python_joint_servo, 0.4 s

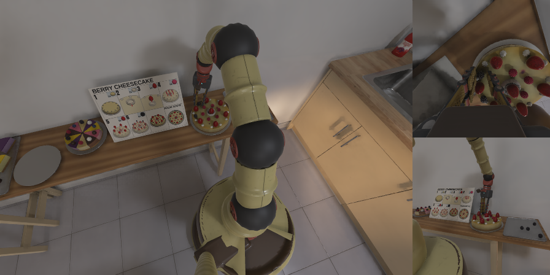R joints 17 29 28 76 11 51 18, 653 -150 76, -1 16 -99, -68 -73 -11, 28. Torso joints 250. Base. Camera 37 156 865, 43 -24 -87, -49 -87 0
arm.servo_j([0.301, 0.501, 0.494, 1.324, 0.192, 0.884, 0.313])
arm.gripper.move(0.028)
torso.move(0.250)
base.move(0.000, 0.000, 0.000)

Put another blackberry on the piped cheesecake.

arm.servo_j([0.309, 0.451, 0.466, 1.335, 0.182, 0.948, 0.320])
arm.gripper.move(0.032)
